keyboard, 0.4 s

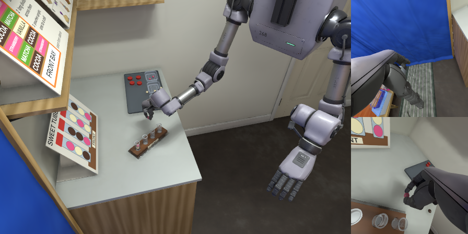R -145 934 969, 0 100 0, -59 0 81, 3, tips 14 34 124, 21 59 126, 5 44 67, -12 41 60, -27 39 54. L 354 726 449, 0 100 0, 72 0 69, 96, tips 15 12 123, 26 -105 124, 5 -106 125, -16 -106 122, -40 -102 103. Base. Camera 1040, 0 70 72, 100 0 0

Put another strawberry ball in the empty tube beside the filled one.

R> a9 f2 s82 x3
